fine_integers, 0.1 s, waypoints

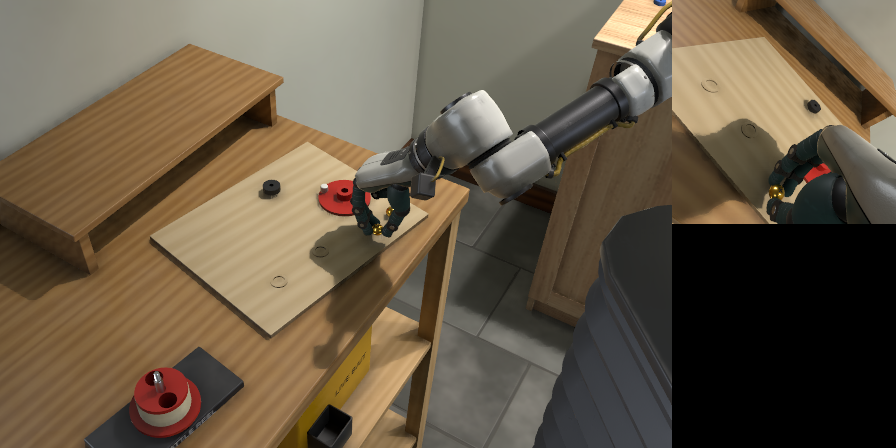R 277 -427 856, 0 0 -100, 82 -57 0, 8, tips 15 35 124, 24 59 126, 6 57 125, -10 43 56, -22 42 51. Camera 433 301 1548, -9 -73 -68, -99 12 1
27694,-42653,85610,27782,14607,19,811,1504,3464,12421,2409,5884,12595,635,5665,12487,-1046,4261,5580,-2189,4177,5059

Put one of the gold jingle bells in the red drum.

30778,-40039,88044,27681,14831,15,0,1718,4487,12114,2246,5141,12342,601,5459,12357,-1010,4127,5645,-2142,4176,5045
